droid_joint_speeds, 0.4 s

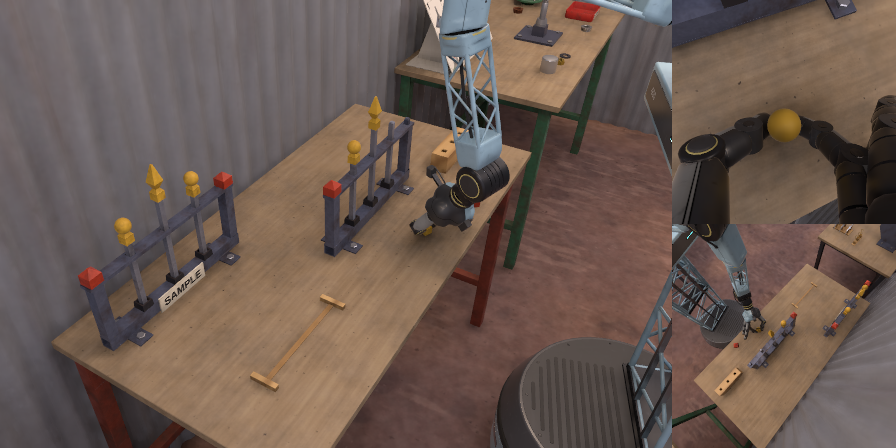R joints 1 70 5 125 41 -48 96, 573 -79 33, 38 -41 -83, -69 -72 4, 16, tips 0 -22 176, 30 104 173, 0 17 178, -30 107 170. Torso joints 689. Base. Camera 519 1135 964, 18 -77 -61, -97 -23 0

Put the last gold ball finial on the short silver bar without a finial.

[0.00, -0.10, 0.00, 0.07, 0.03, 0.03, -0.03, 0.99, 0.000, 0.006, -0.002, 0.000, 0.000, 0.000, 0.000, -0.011, -0.004, 0.000, -0.008, 0.007, 0.000, 0.000, 0.000, 0.000]
